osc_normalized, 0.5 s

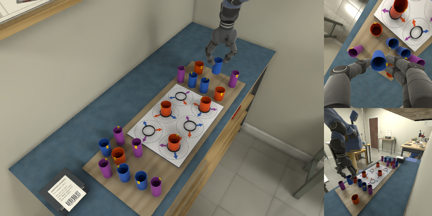R 188 -984 177, -1 -1 -100, 99 -16 0, 36, tips 0 -29 176, 15 29 178, -15 29 177. Camera 583 -109 887, -9 -65 -76, -99 13 0

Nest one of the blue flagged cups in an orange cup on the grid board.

[0.215, 0.406, 0.035, -0.026, -0.011, 0.535, 0.72, 0.000, 0.000, 0.000, 0.000, 0.000, 0.000, 0.000, 0.000, 0.000]
